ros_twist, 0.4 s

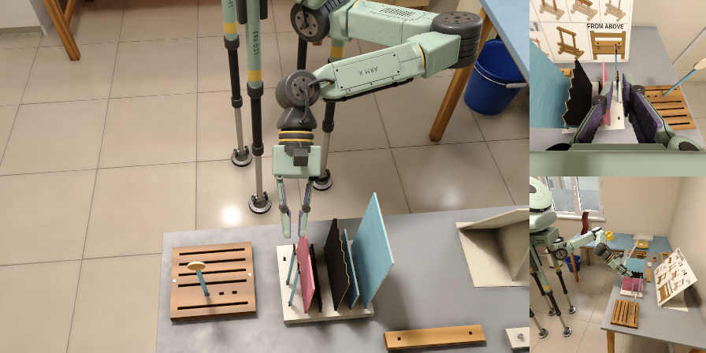R 753 -286 191, 73 -30 -61, -34 -94 5, 15. Base. Camera 1125 -472 924, -55 19 -81, 35 94 -1

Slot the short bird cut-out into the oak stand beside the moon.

twist: {linear: {x: 0.064, y: -0.025, z: -0.059}, angular: {x: 0.01, y: 0.01, z: 0.12}}
gripper: {position: 0.015}
cmd_vel: {linear: {x: 0.000, y: 0.000}, angular: {z: 0.000}}
